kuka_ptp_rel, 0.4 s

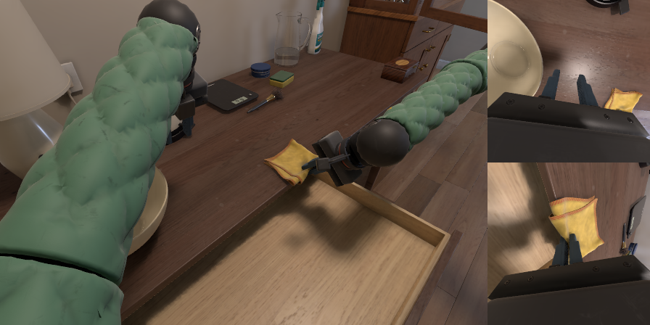R joints 78 34 -93 119 33 -85 0, 751 -23 776, 68 -1 -73, 73 0 68, 5. L joints 83 41 -73 90 74 -90 41, 921 226 921, 26 -2 -97, -10 -100 0, 34. Torso joints 530. Camera 488 441 1228, 56 -52 -64, -69 -72 -2

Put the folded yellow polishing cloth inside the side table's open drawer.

R: PTP_REL {A1 3.81, A2 -0.77, A3 5.12, A4 -4.82, A5 21.77, A6 -1.71, A7 -7.51}
R: GRIP(0.0)
L: PTP_REL {A1 -0.01, A2 0.04, A3 0.00, A4 0.10, A5 -0.02, A6 0.01, A7 0.05}
